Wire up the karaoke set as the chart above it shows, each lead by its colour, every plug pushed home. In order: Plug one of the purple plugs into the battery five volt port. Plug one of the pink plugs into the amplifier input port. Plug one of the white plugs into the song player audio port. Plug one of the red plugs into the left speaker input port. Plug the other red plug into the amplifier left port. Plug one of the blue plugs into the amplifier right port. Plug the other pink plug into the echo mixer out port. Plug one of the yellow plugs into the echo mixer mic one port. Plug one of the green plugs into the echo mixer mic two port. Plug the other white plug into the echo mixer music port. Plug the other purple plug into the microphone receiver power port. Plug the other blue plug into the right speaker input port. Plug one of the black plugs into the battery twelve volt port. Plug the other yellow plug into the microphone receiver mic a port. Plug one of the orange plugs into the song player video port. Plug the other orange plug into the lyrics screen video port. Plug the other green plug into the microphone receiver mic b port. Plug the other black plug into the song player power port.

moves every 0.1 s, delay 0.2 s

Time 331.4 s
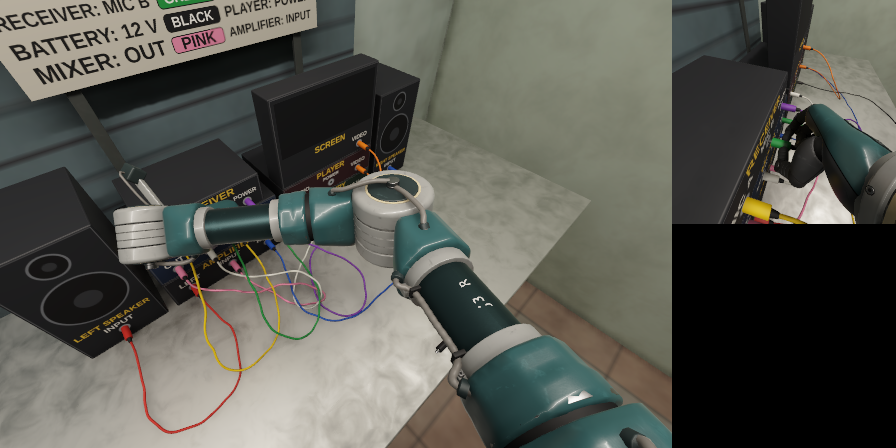C548 R444616353468585541579500561002t516534606i519556608m507545563r490543556l478542551e521569315

R493499505
R493499505
hold
hold
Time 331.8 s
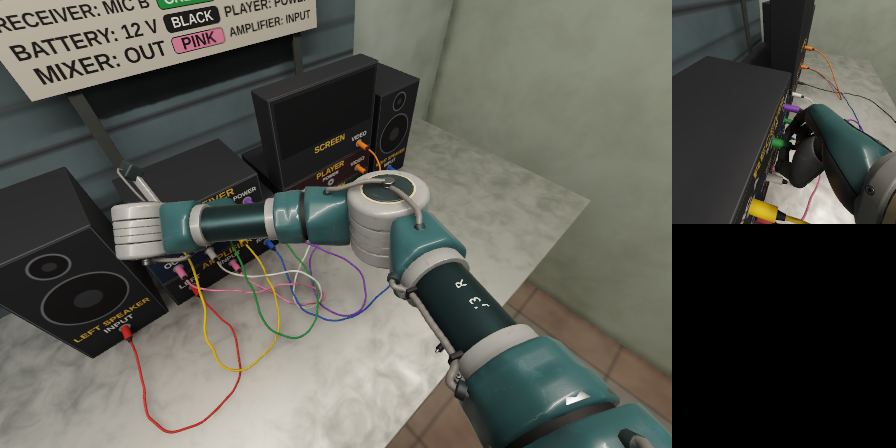C548 R443616355468586541579500561002t515534606i518557608m507545563r490543556l478542551e519569315

Ri504482489
R496499502t502507496i502491495
R497499501t501500500i500499500
R498500500t500499500i500501500
R499500499t501497501i500501500
R501497496t500497500i500501499
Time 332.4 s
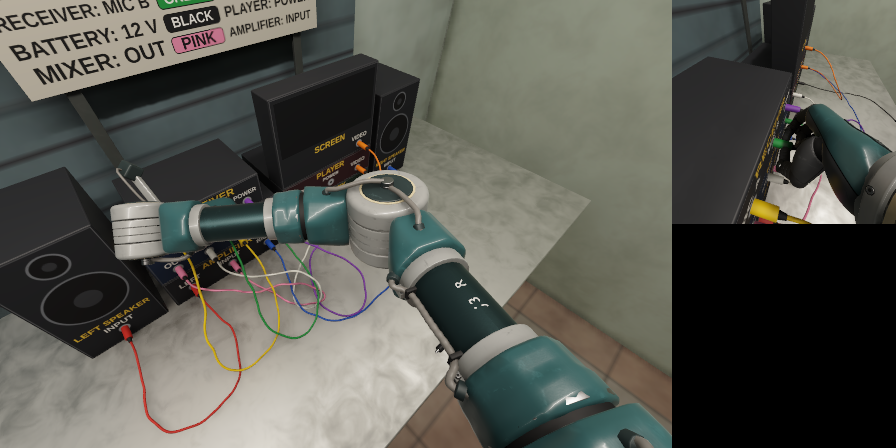C548 R443616355468585541579500561002t515534606i518558609m507545563r490543556l478542551e519568315

R504492492t500496500i500502499
R509487488501498500500t501494501i499509499m500499505r500498503l500499501
R514485485501495500500t502496500m500499506r500498506l501498505
R518484481500490500500t502499500i499505500m500500506r500499504l500499504
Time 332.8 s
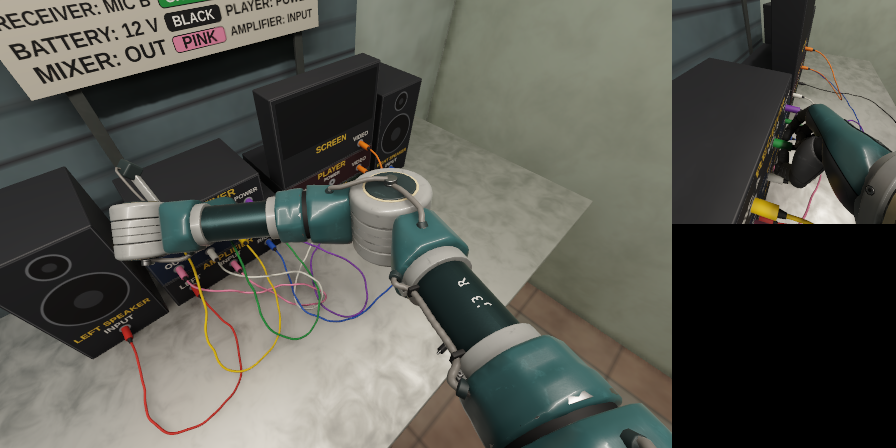C548 R444613352468585541579500562008t515530606i518561608m507545563r490543556l478542551e523567315

R521483477500486500500m500500506r500501505l501498504
R522485476500484500500i500499500m500500505r500500505l501498503e536479507
R520488479500485500500l501499503e533471505
R515491483500488500500e526472503
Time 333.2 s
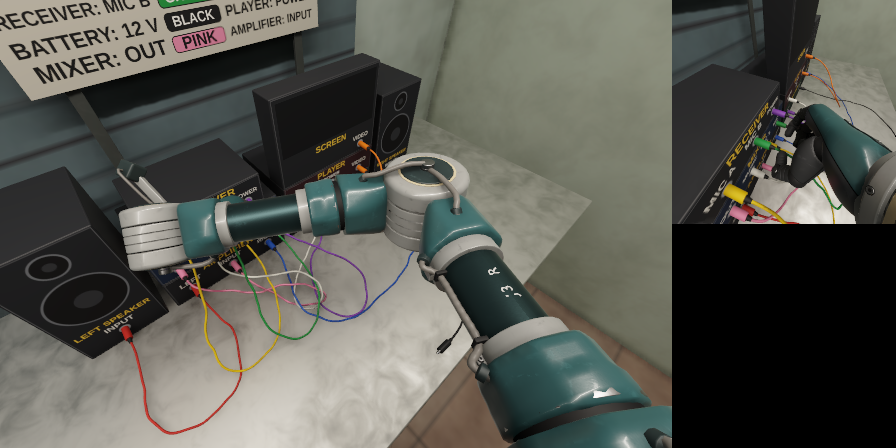C548 R452607344461585536567500574013t517527606i517567608m507544572r490541562l478539556e537561319

R510494487500491500500m500500501e520482501
R505497493500495500500l500501501
hold
Rl500500501
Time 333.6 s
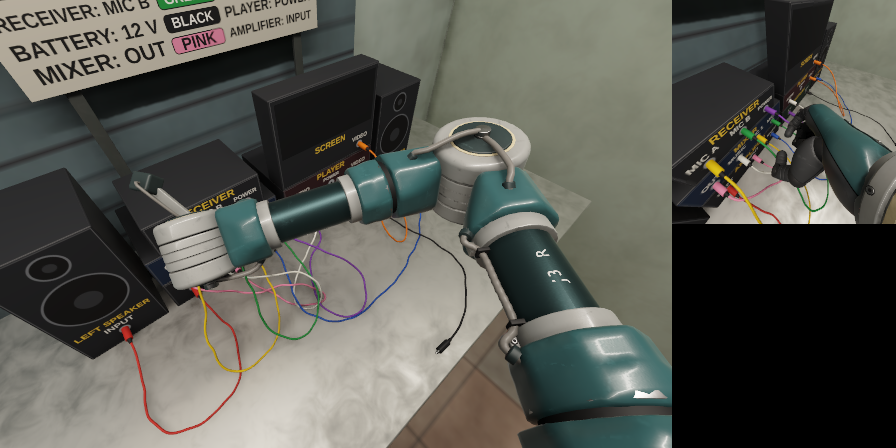C548 R458604337455584529554500584013t517528606i517567608m507544574r490541565l479539559e545553319

hold
hold
Rr500500501
R499499499
hold
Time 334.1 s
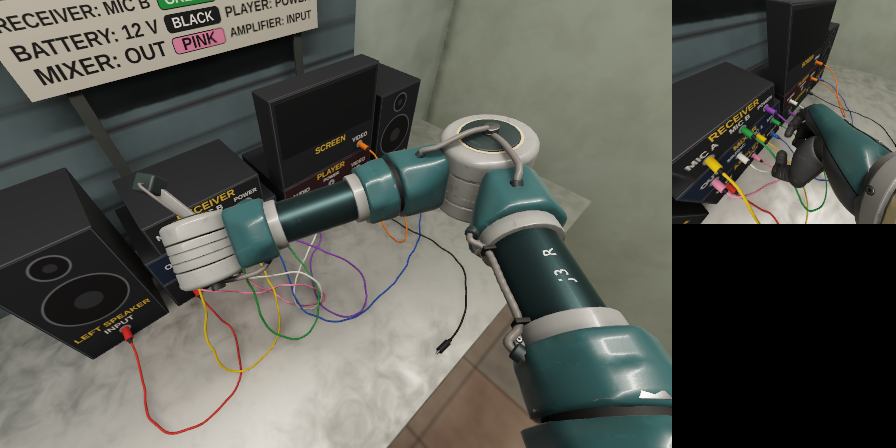C548 R458604337455584529554500584013t517528606i517567608m507544574r490541566l478539560e545553319

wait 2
B500498501
B500490506
B500479514
B499468523
R503499499 B499460529
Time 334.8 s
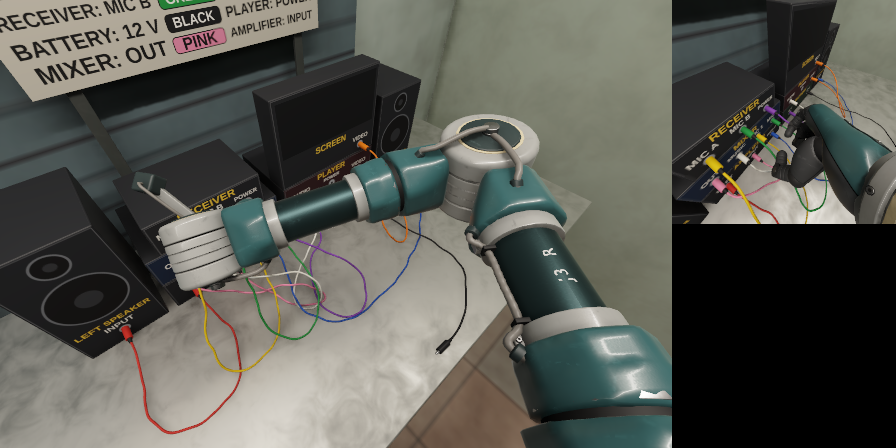C548 R458604337455585529554499584013t517528606i517567608m507544574r490541566l478539560e547553320

B499453533
B499448536
B500446538
B500447538
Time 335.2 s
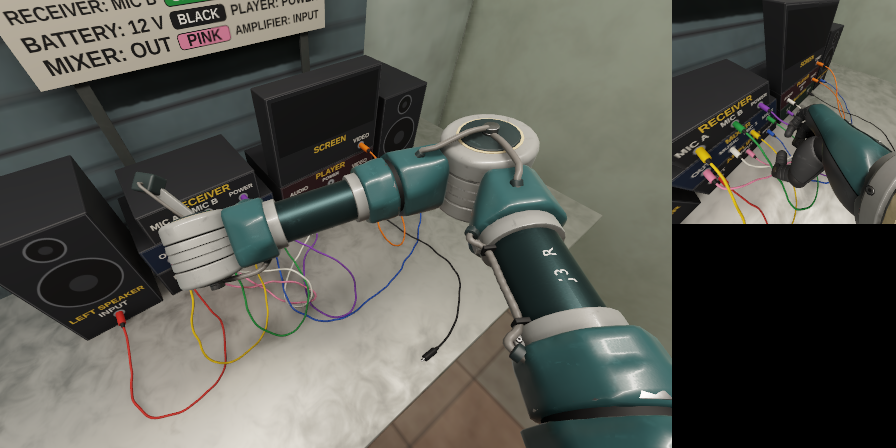C548 R458603337455584529554500584013t517528606i517567608m507544574r490541566l478539560e547553320

B500450536
B499455532
B499461527
B500470521
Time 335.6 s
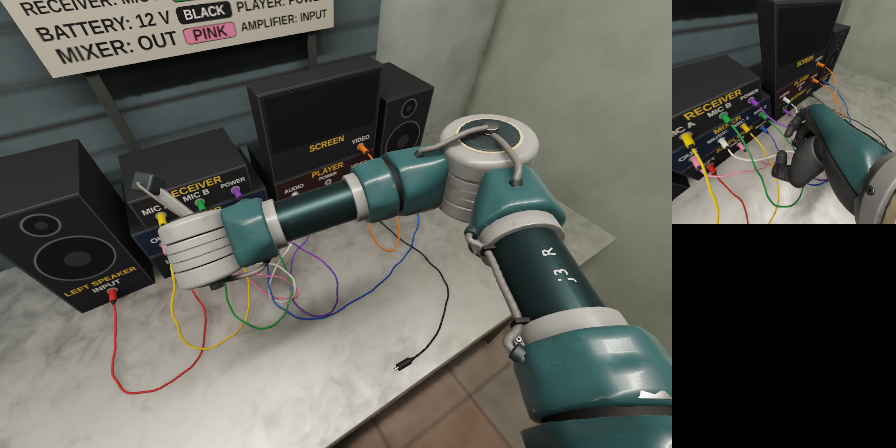C548 R458603337455584529554500584013t517528606i517567608m507544574r490541566l478539560e545553320

B500480514
B500492507
hold
hold
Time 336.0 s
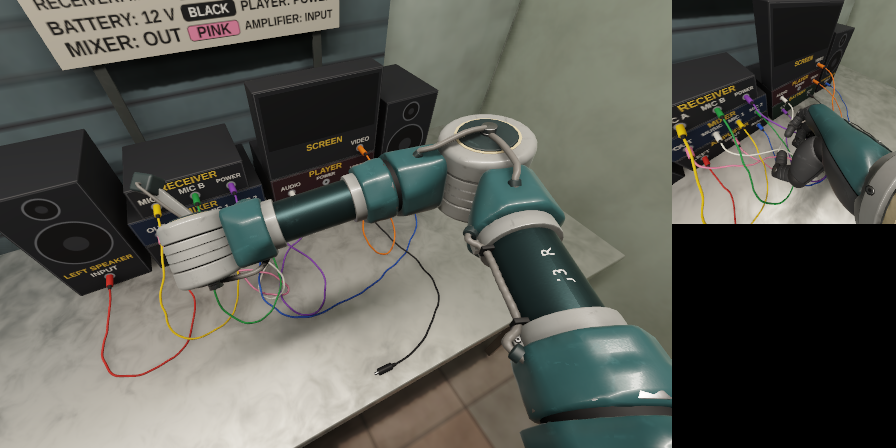C548 R457603337455584529554500584013t517528606i517567608m507544574r490541566l478539560e543553319

hold
hold
hold
hold
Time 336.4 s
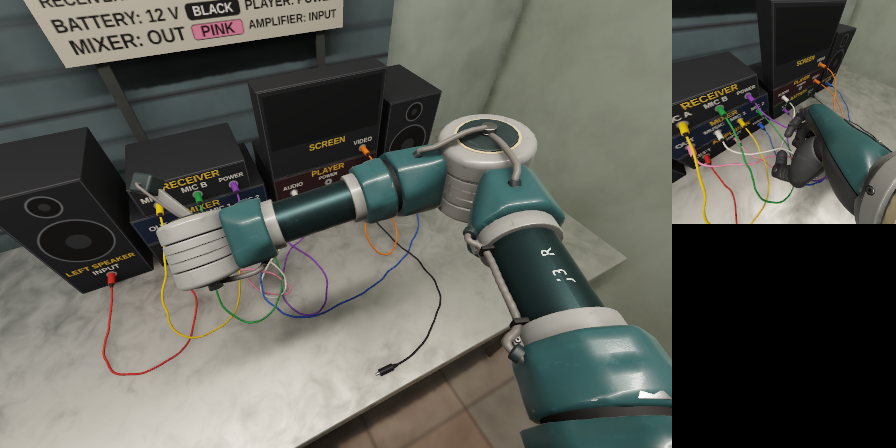C548 R458604337455584529554500584013t517528606i517567608m507544574r490541566l478539560e545553319

hold
R507504496498498501500
R516510493495496502500
R527514490492493504500
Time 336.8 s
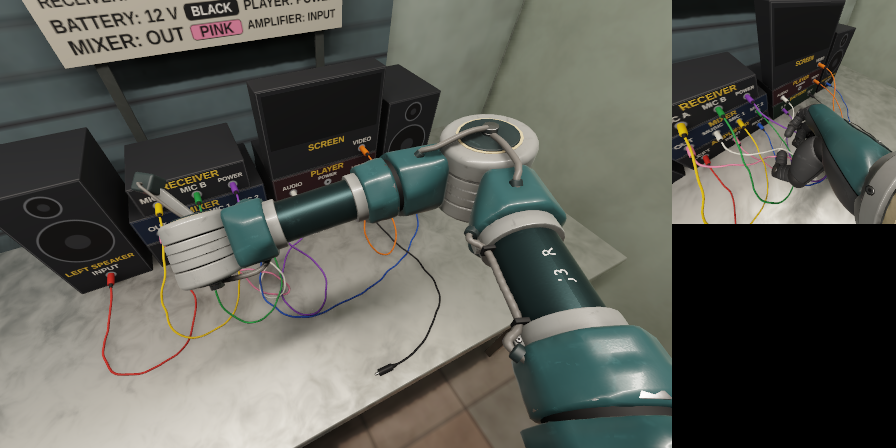C548 R458604337455584529554500584013t517528606i517567608m507544574r490541566l478539560e547554319

R534517486490491505500
R543521482488490505500
R547524478488488505500
R549525476489487505500
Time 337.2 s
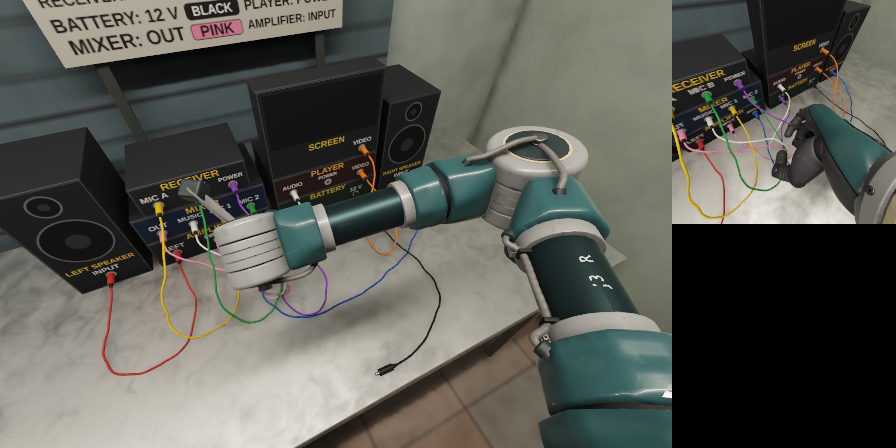C548 R471610332447584513544514589013t517528606i517567608m507544574r490541566l478539560e569558316

R549525475492487503500
R548525476495487502500
R547526477498487501500
R547525476502487500500
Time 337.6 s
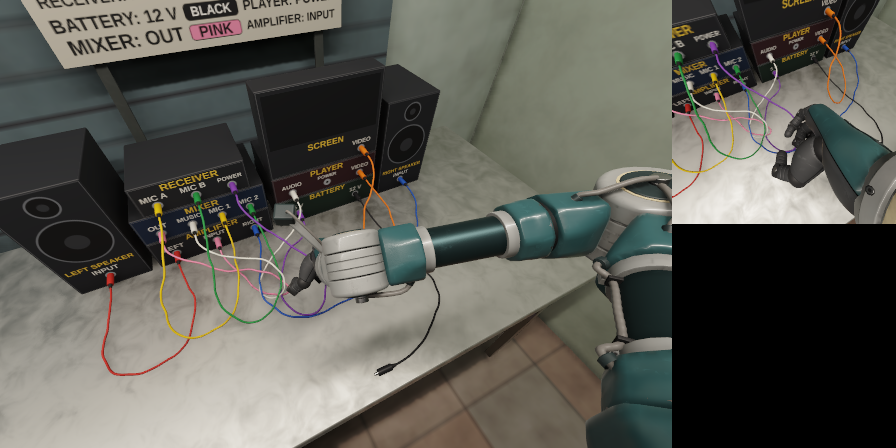C548 R492621321442581490525529592013t517528606i517567608m507544574r490541566l478539560e597563300

R546524474506487499500e545500446
R546525473510487499500
R544524474512488500500
R531517481508492500500
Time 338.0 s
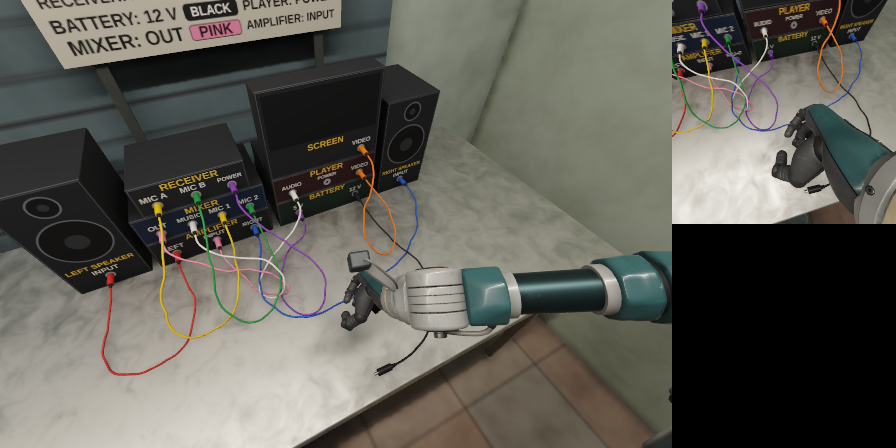C548 R512632311445582484507524597013t517528606i517567608m507544574r490541566l478539560e617564277

R515509490504496500500
R506506496503497500500
R505505496503498500500e505504483
R508505496502498500500e506508477
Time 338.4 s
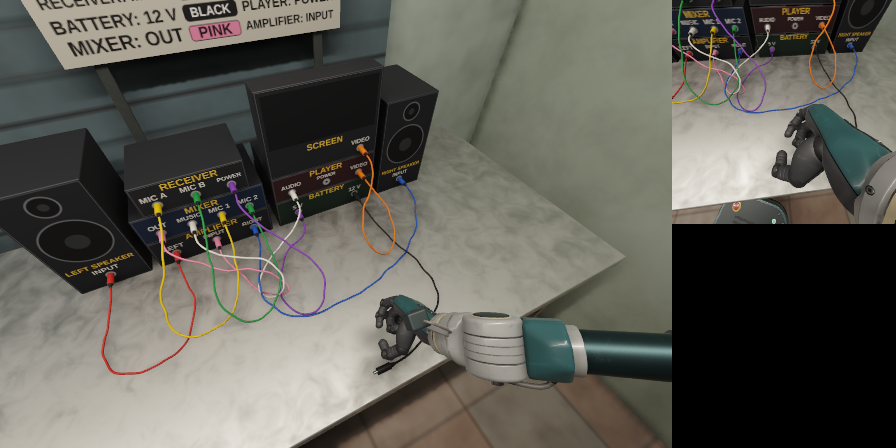C548 R524638305446583487496513599013t517528606i517567608m507544574r490541566l478539560e623564263

R508505495502498500500e506509476
R507505495503498500500e505507478
R507504496503498500500e504505479
R507505496503498500500e503504481
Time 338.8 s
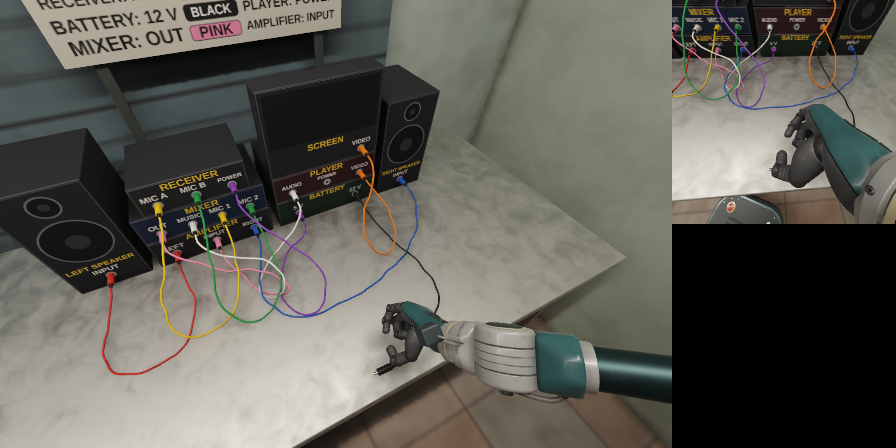C548 R527641303447584488492509599013t517528606i517567608m507544574r490541566l478539560e625568254

R507505495503498500500e503504480
R508505495503498500500e502503481
R509509495503497500500e502502482
R509513495503496500500e501503484
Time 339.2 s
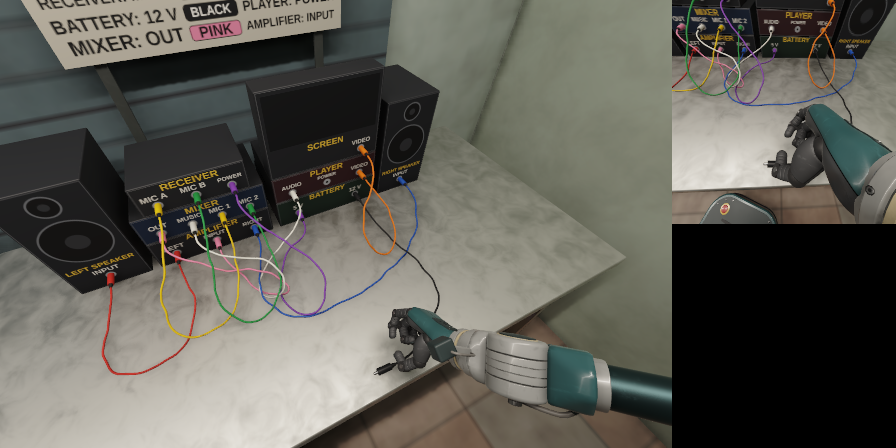C548 R531643301447584490489505599013t517528606i517567608m507544574r490541566l478539560e627570246

R509514494503495500500e501503485
R508514495503495500500e500504488
R503514497502496500500e498509492
R498513500501496500500e497512497
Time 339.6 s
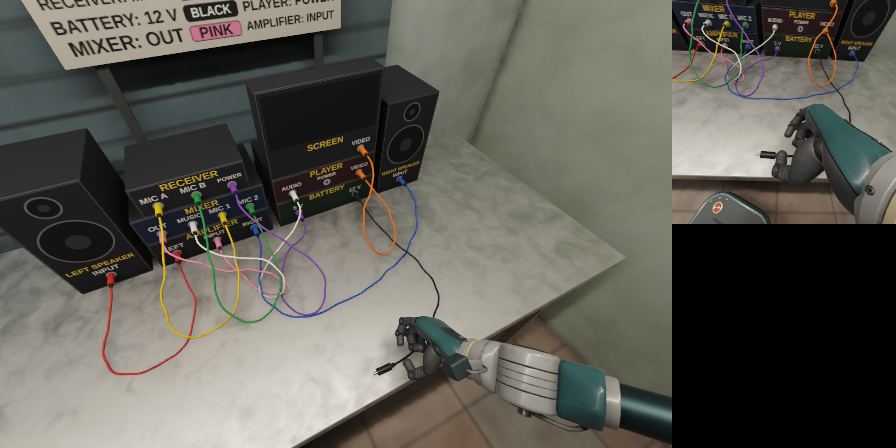C548 R535648300448585490482500598013t517528606i517567608m507544574r490541566l478539560e627572240

hold
R499502500
hold
hold
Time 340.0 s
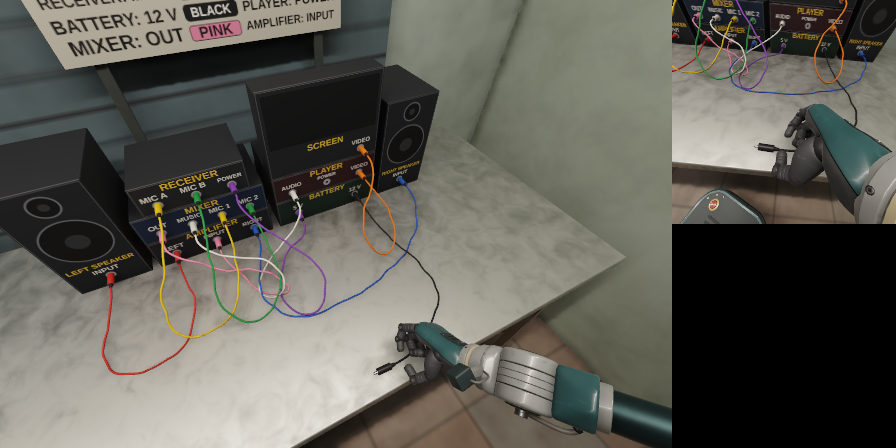C548 R536653300448585489478499598013t517528606i517567608m507544574r490541566l478539560e626576239

R495503499
R490508498
R486513498e492526492
R485516498e489532488
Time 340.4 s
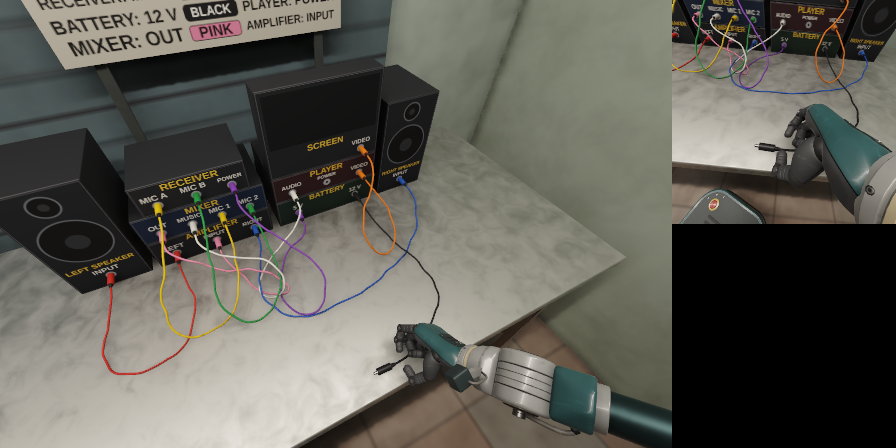C548 R534655299448585489478499598013t517528606i517567608m507544574r490541566l478539560e625579238

R488517498e489529488
R492516499e490522490
R496512499e492514493
R498507499e496507495
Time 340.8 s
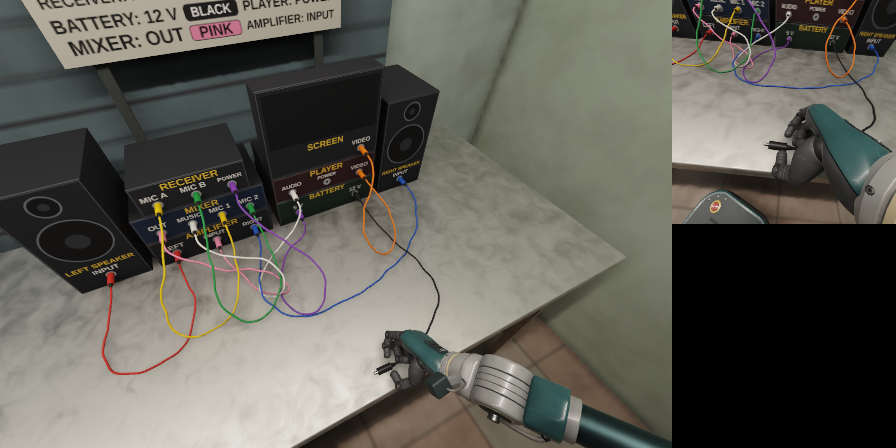C548 R529662299448585489478499598013t517528606i517567608m507544574r490541566l478539560e620592234

R499503499
hold
R498502499499500500500
hold
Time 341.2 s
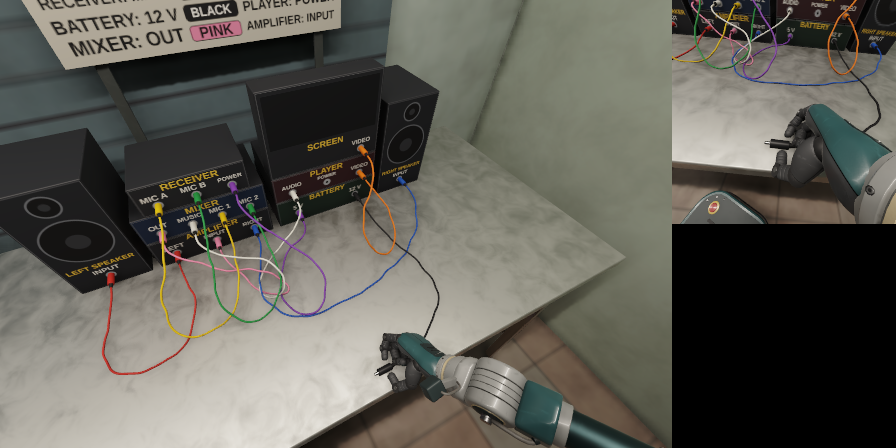C548 R529663299448585489478499598013t517528606i517567608m507544574r490541566l479539560e619594232

Rm499500500r500499500
Rl501501500
Rt500502500i500497500
Rt501505500i501495500
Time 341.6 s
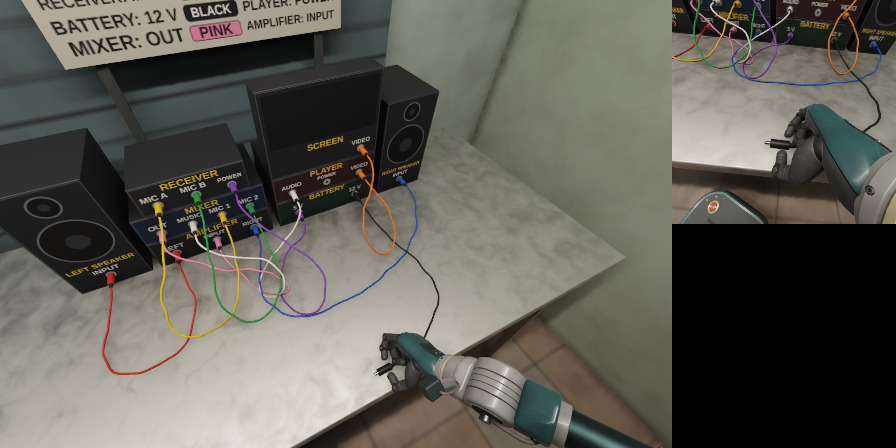C548 R529663299449585489478499598013t517528606i517567608m506544574r490540566l479539559e619594232

Ri501495500
Rt500503500i500495500
Ri500495500l499500500
Rt500501500i501495500
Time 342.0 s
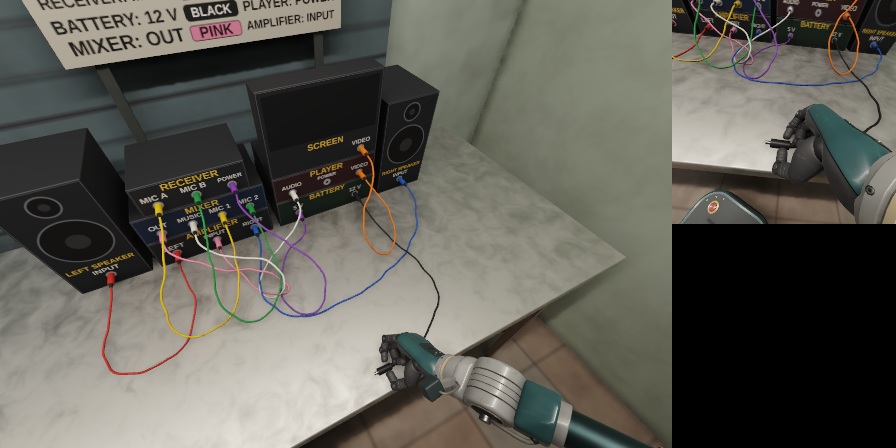C548 R529663299449585489478499598005t518532606i518562608m506543574r490540566l479539559e619594232

Rt500498500i501495500
Rt500502499i500496498r500501499
Rt501510496i501491495m501500498r500500498l501500498
Rt502516492i503487491m501500497r500500497
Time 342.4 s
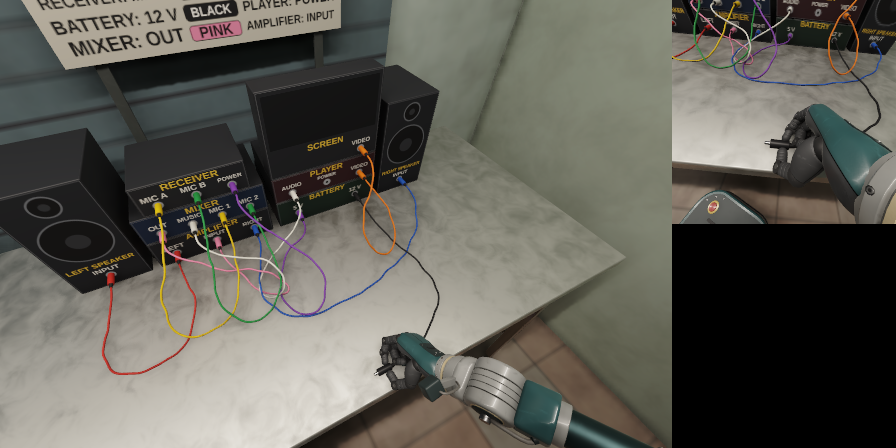C548 R529663299449585489478499598004t517531606i519557608m506543574r490540566l478539559e619594232

Rt502516492i503486491m500500497r500500497l501501497
Ri503486492m500500497r500500497
Rm500500497r500500497l500500498
Rt502516491m500500497r500500497l500500498
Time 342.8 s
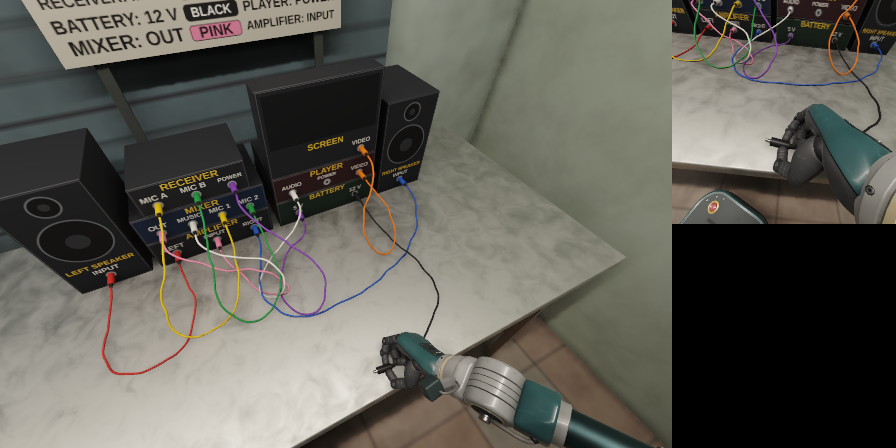C548 R529663299449585489478499598002t518534606i519556607m506543570r490540563l479540556e619594232

Ri503486492m500500497l500500498
Rt501516491m500500497r500501497l500501498
R500500498
R499495498m500500497r500501498l500501498
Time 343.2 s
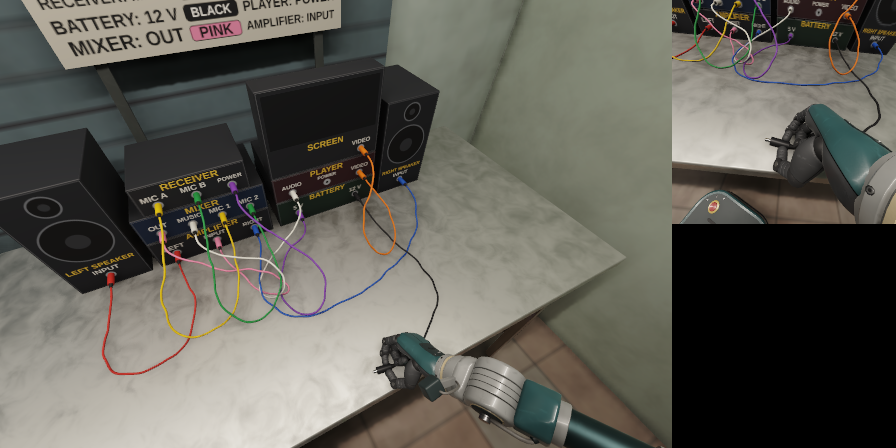C548 R529663299449585489478499597001t518534607i519556607m507544566r490540559l478540554e619594233

R499488498499502501500e502496494
R499478499500504501500i503485491m500501498r500501498l500501498e499499485
R498471500500507500500e497503479
R497467510496512500500e492512488
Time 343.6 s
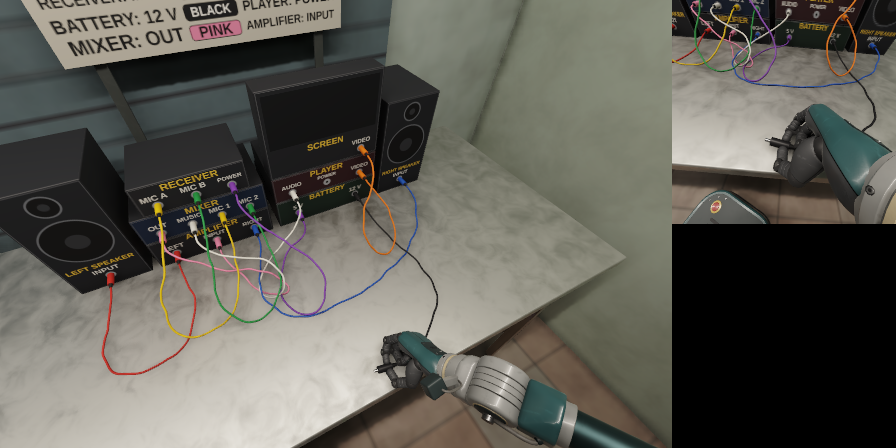C548 R529658298448585490481500598001t518534607i519556608m507544563r490541557l478542552e619593229

R495467524492517500500m500501500r500502499e487523505
R491472540488520500500
R488478551486520501500
R485483555486520501500
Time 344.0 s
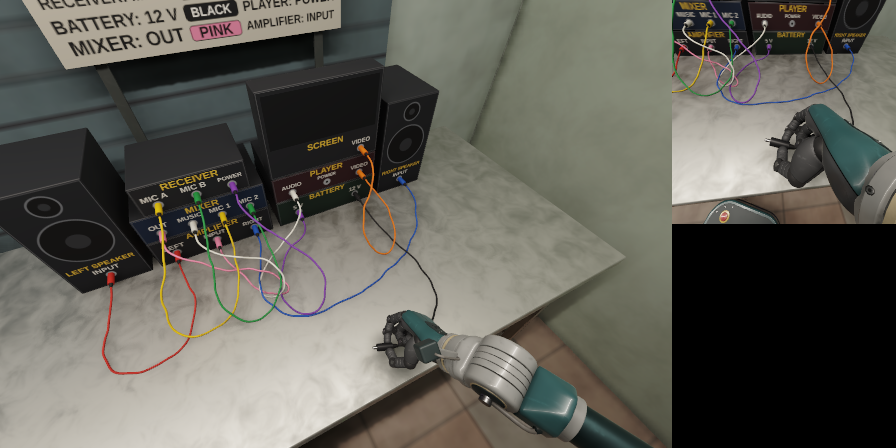C548 R527645309446584493504510599002t518534607i519556608m507545563r490543556l478542551e613604232

R485486555487520501500e462529561
R487489555491521501500e462520556
R490491556495521500500e460515548
R489492556499521498500e458512544
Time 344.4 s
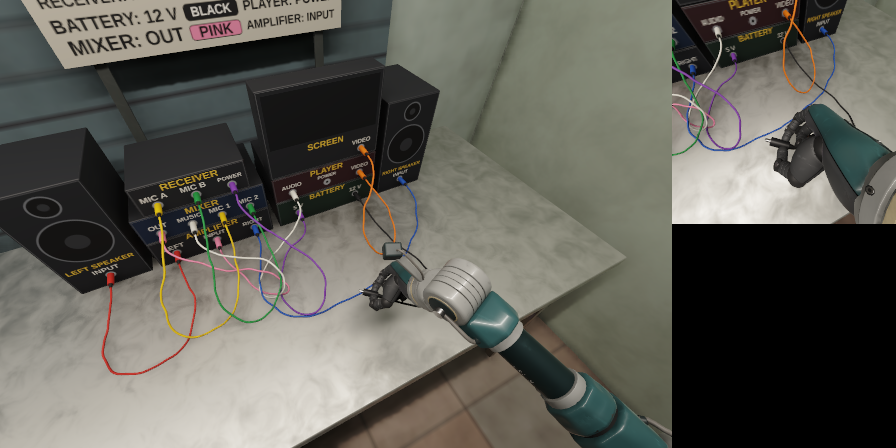C548 R521639332441581495533529590002t518534607i519556608m507545563r490543556l478542551e597618256

R487492557503521497500e459506544
R486493556506521494500e470492546
R486494553508520492500e484475551
R487493550509519491500e495456558
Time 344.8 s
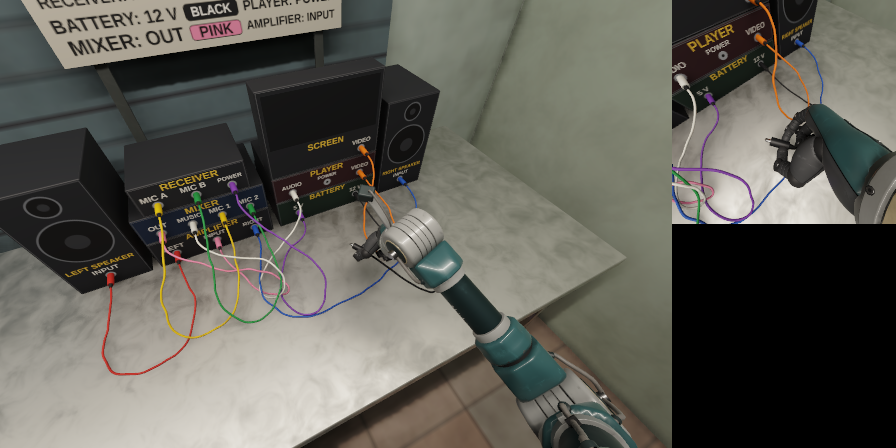C548 R516636358446583514560526576002t518534607i519556608m507545563r490543556l478542551e580620275

R489491548510518490500e495444560
R489494548509517490500e481447554
R483500546507516492500e463460544
R480504541505513494500e456470533
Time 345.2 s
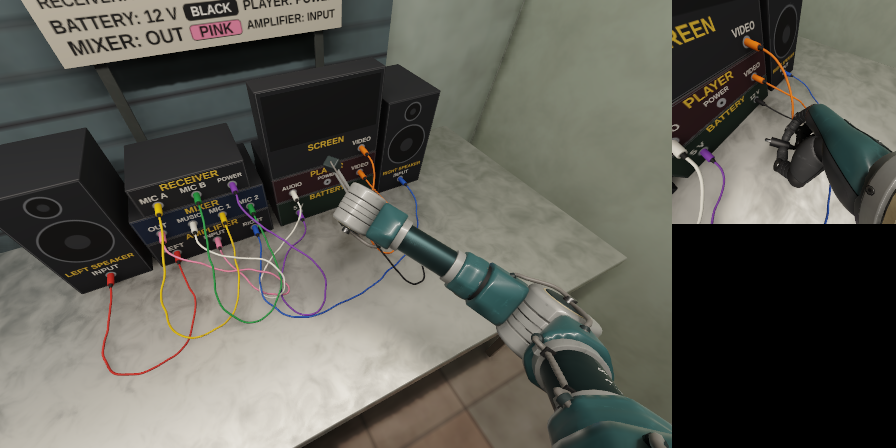C548 R511633380465586537581507559002t518534607i519556608m507545563r490543556l478542551e575599300

R482506535503510497500e458476524
R487507527501507499500e465480517
R490505519500504500500e474485511
R494503510500502500500e484490506
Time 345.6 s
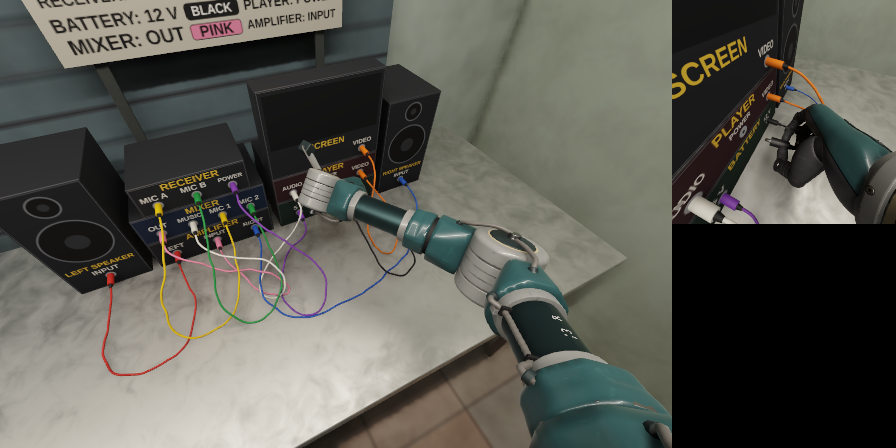C548 R505636397477586546589499545002t518534607i519556608m507545563r490543556l478542551e558588311

R497501503
hold
hold
hold
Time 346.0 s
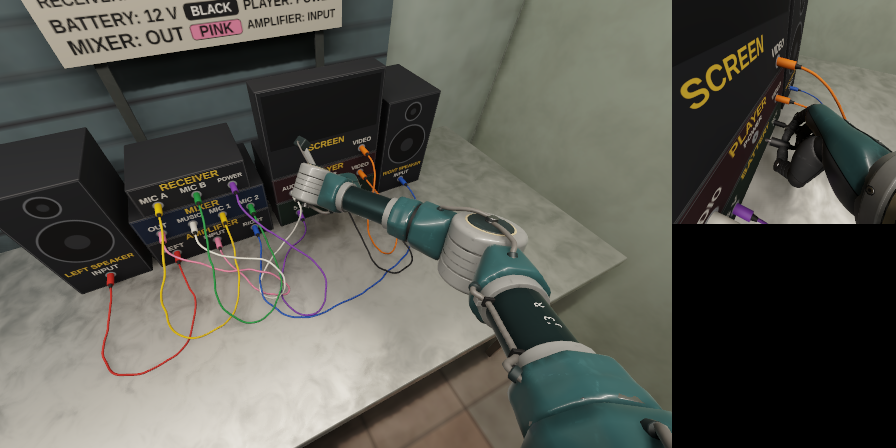C548 R504637400478586547590500543002t518534607i519556608m507545563r490543556l478542551e554585313

hold
R498499498
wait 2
R499500499
hold
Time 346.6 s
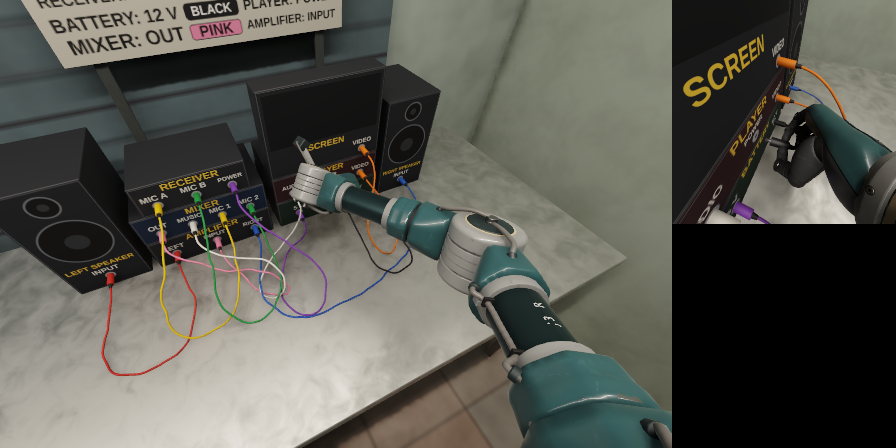C548 R504637400478586547590500543002t518534607i519556608m507545563r490543556l478542551e554585313

hold
R499499500500501500500
R498500501500502500500e493495503
R496500504501504500500e488493503
R496500505501505500500e485494503
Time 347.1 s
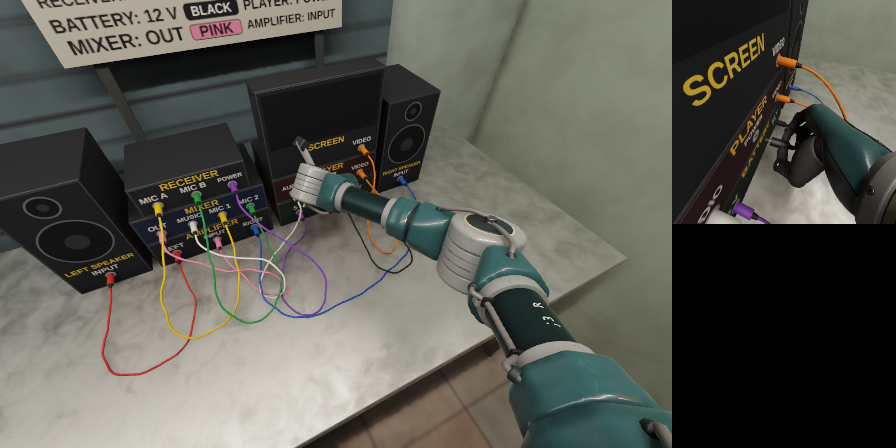C548 R503637400478586547591500542002t518534607i519556608m507545563r490543556l478542551e552584313

R496500504500504500500e487493502
R498500502500502500500e491495502
R497500501e492495502
R497499502500501500500e492495501
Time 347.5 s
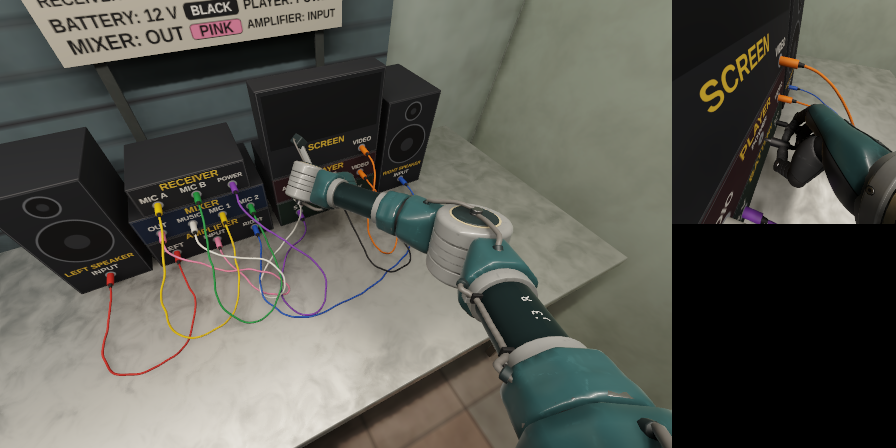C548 R502637402481585548593500537002t518534607i519556608m507545563r490543556l478542551e548581314

R496499503e491495501
R497500502e493495501
hold
hold
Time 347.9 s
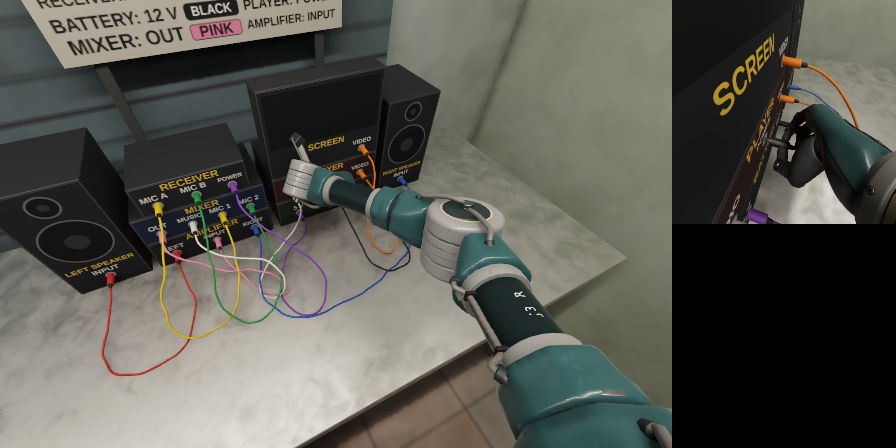C548 R501638404481585549593500536002t518534607i519556608m507545563r490543556l478542551e545579315

hold
R498498500
R497496501
R497495501e497492501
